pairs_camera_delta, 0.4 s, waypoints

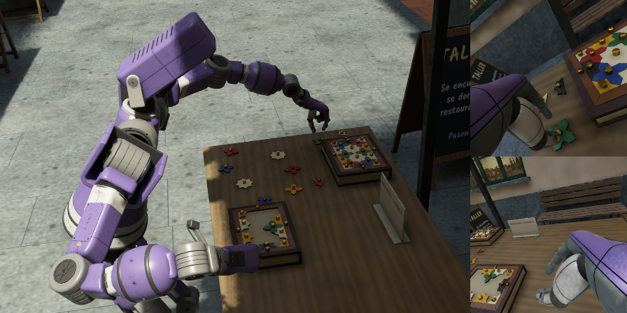R 22 242 1393, 4 24 97, 100 -9 -2, 15, tips 15 26 124, 15 68 125, 6 44 74, -10 40 66. L 322 -108 2212, 8 86 51, -96 21 -20, 13, tips 15 -27 125, 15 -66 125, 6 -44 74, -10 -40 65. Base. Camera 1135, -9 -85 -51

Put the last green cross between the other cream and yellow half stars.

R: position x=+0 y=+0 z=+0 grip=+1 thumb thumb_x=+0 thumb_y=+0 thumb_z=+0 index index_x=+0 index_y=+0 index_z=+0 middle middle_x=+0 middle_y=+0 middle_z=+0 ring ring_x=+0 ring_y=+0 ring_z=+0 | L: position x=+5 y=+4 z=+13 rotation rx=+0.3 ry=+0.1 rz=-0.2 grip=+1 thumb thumb_x=+0 thumb_y=+0 thumb_z=+0 index index_x=+0 index_y=+0 index_z=+0 middle middle_x=+0 middle_y=+0 middle_z=+0 ring ring_x=+0 ring_y=+0 ring_z=-1 | base forward=+0 left=+0 turn_left=+0.0
